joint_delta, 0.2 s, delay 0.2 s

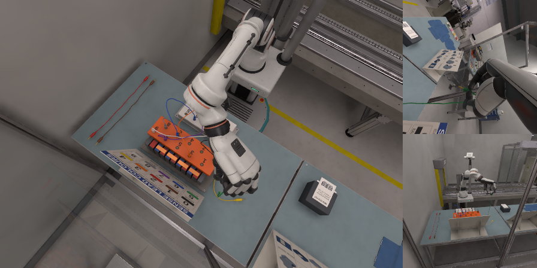R joints -4 36 42 -109 -81 110, 814 219 451, 50 17 -85, 7 97 23, 0, tips 25 51 155, 26 78 157, 10 64 88, -15 61 79, -31 60 72. Torso joints 525. Base. Camera 943 160 1113, -32 -14 -94, -53 85 5

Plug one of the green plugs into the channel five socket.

R500500500500500500501t502510495i501493497m500500500r500500500l501500500
